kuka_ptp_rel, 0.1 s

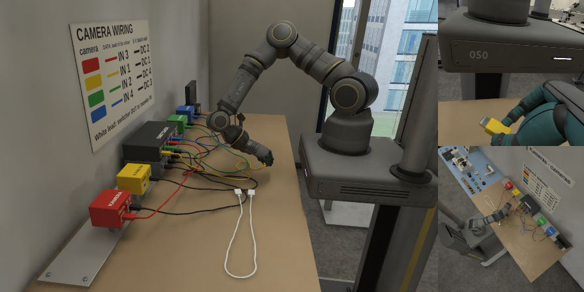R joints 35 56 44 109 151 -83 76, 281 -15 53, -32 -48 -82, -83 56 0, 5, tips 14 26 105, 13 50 106, 6 38 52. Torso joints 593. Base. Camera 313 860 495, 13 -90 -41, -99 -14 1

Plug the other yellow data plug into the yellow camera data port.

PTP_REL {A1 -2.75, A2 0.68, A3 0.77, A4 -2.10, A5 -0.79, A6 -2.22, A7 -1.17}
GRIP(0.0)
